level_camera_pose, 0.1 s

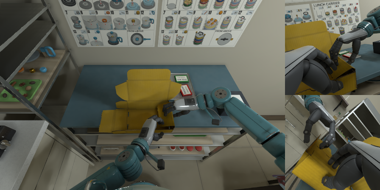R 131 557 319, -42 91 7, -91 -42 4, 31, tips 15 24 124, 22 70 125, 5 70 126. L 81 548 246, 58 74 35, 2 41 -91, 30, tips 15 -24 125, 21 -69 125, 4 -69 125. Base. Head 0 52. Camera 621, 0 79 62, 100 0 0
R533639330458591507409458504031t500500500i500500500m500500500 L520637311558574535502541409030t500500500i500500500m500500500 B500500500 E500500

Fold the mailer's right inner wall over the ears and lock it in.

R533639330459591507409458504030t500499500i499499500m500498500 L521638313558574535502541409030 E501500
